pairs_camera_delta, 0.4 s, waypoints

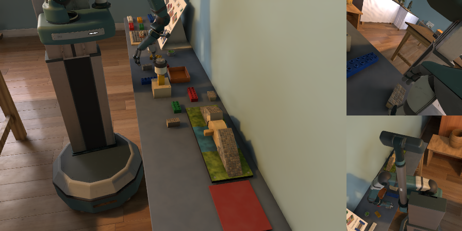R -144 -286 1523, 5 86 51, -93 22 -29, 67, tips 16 6 124, 21 87 126, 4 88 125. Base. Camera 1565, 1 -78 -62

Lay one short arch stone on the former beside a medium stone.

position x=+0 y=+16 z=+13 rotation rx=+0.4 ry=-0.4 rz=-0.2 grip=+1 thumb thumb_x=+0 thumb_y=+0 thumb_z=+0 index index_x=+0 index_y=+0 index_z=+0 middle middle_x=+0 middle_y=+0 middle_z=+1 | base forward=+0 left=+0 turn_left=+0.0
